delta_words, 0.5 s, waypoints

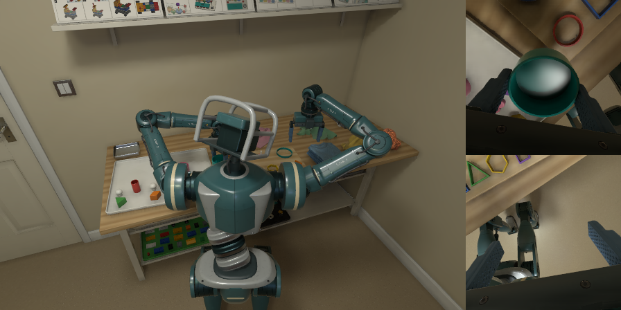R 304 620 970, 0 100 0, 100 0 -1, 110. L -73 781 1033, 0 100 0, 66 0 -75, 79. Base. Camera 909, -1 59 81, 100 1 0

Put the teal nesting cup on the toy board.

L right 0 close 5 B504480500
